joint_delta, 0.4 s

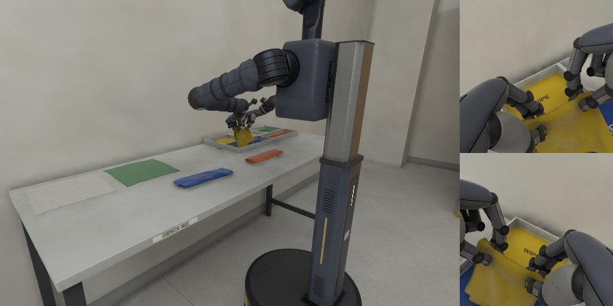R joints 81 65 -110 112 30 -22 84, 533 -209 913, 10 39 -91, 98 14 16, 0, tips 17 41 123, 23 56 126, 6 54 124, -10 43 56, -22 42 51. L joints 71 12 -98 96 20 -58 104, 532 -134 912, 10 -39 -91, -98 13 -17, 1, tips 16 -41 122, 24 -57 125, 6 -57 125, -10 -43 56, -22 -42 51. Torso joints 736. Base. Camera -443 955 1211, 66 -69 -29, -72 -69 0

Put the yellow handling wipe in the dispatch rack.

R506455483432535530482501t499513495i498491497m500495498r500500500l500500500 L500489494432521556479499t501489496i498507497m500507497r499500501l500500500
